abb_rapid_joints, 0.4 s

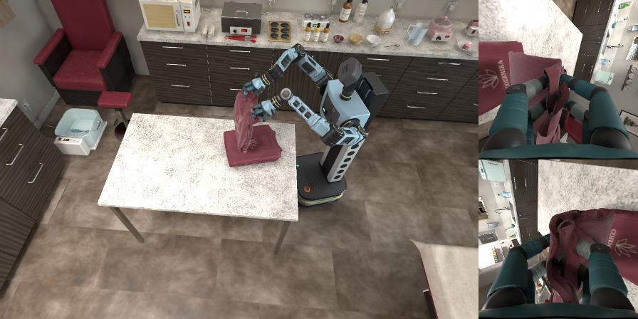R joints 133 26 -107 81 -95 68 57, 643 -110 378, 78 0 -62, -62 0 -78, 2, tips 19 -8 128, 19 11 129, -19 10 130, -19 -7 128. L joints 125 22 -94 77 -103 76 57, 639 82 389, 78 0 -62, 62 0 78, 2, tips 18 8 128, 19 -10 130, -19 -11 130, -19 7 128. Torso joints 594. Base. Camera 949 1094 1540, -13 -55 -83, -98 21 1
T_ROB_R: MoveAbsJ [132.7,25.8,-107.4,80.7,-94.9,67.7,57.0], vmax, fine, tool0;
T_ROB_R: g_MoveTo 2.4;
T_ROB_R: Set_thumb [19.3,-8.0,127.7];
T_ROB_R: Set_index [18.6,10.5,129.5];
T_ROB_R: Set_middle [-18.6,10.5,129.8];
T_ROB_R: Set_ring [-18.6,-6.7,127.8];
T_ROB_L: MoveAbsJ [125.1,22.1,-94.5,76.8,-103.0,76.4,57.1], vmax, fine, tool0;
T_ROB_L: g_MoveTo 2.5;
T_ROB_L: Set_thumb [18.2,8.4,127.6];
T_ROB_L: Set_index [18.6,-10.2,129.6];
T_ROB_L: Set_middle [-18.6,-10.8,129.5];
T_ROB_L: Set_ring [-18.6,7.1,127.8];
Set_torso [593.6];
Set_base [0.0,0.0,0.0];

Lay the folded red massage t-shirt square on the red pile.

T_ROB_R: MoveAbsJ [127.6,21.3,-108.6,72.9,-98.6,62.3,56.0], vmax, fine, tool0;
T_ROB_R: g_MoveTo 0.0;
T_ROB_R: Set_thumb [18.7,5.7,121.1];
T_ROB_R: Set_index [18.6,-16.5,113.3];
T_ROB_R: Set_middle [-18.6,-17.0,113.1];
T_ROB_R: Set_ring [-18.6,15.9,114.2];
T_ROB_L: MoveAbsJ [121.1,20.5,-96.2,71.8,-107.0,70.1,55.8], vmax, fine, tool0;
T_ROB_L: g_MoveTo 0.0;
T_ROB_L: Set_thumb [18.8,-5.3,121.2];
T_ROB_L: Set_index [18.6,16.1,113.6];
T_ROB_L: Set_middle [-18.6,16.8,112.9];
T_ROB_L: Set_ring [-18.6,-15.9,113.9];
Set_base [-0.2,0.1,0.0];
